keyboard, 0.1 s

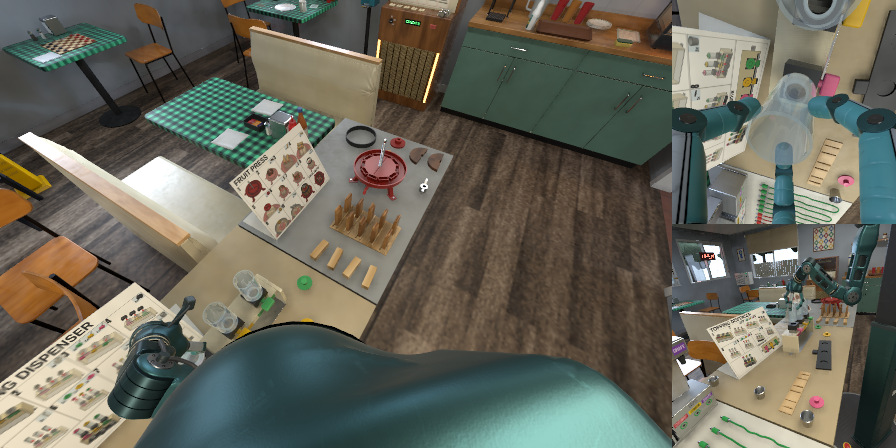R -359 643 95, -20 98 8, 60 18 -78, 51, tips 0 -33 152, 29 17 152, -30 17 152. Base. Head -25 55. Camera 923, 0 82 57, 100 0 0

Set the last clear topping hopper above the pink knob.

> d1 f2 w1 x15
